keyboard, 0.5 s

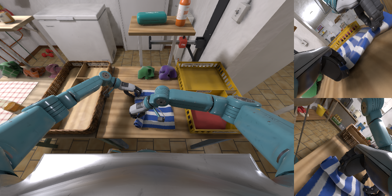R -55 529 214, -7 100 0, -100 -7 1, 0, tips 15 40 122, 21 56 125, 4 54 124. L -80 559 376, 32 95 0, -95 32 0, 21, tips 16 -33 122, 21 -67 124, 4 -72 124. Base. Head 0 57. Camera 580, 0 84 54, 100 0 0

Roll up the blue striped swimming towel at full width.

R> x1 L> d9 l10 x4 thumb -1 5 3 index 0 1 2 middle 0 6 2
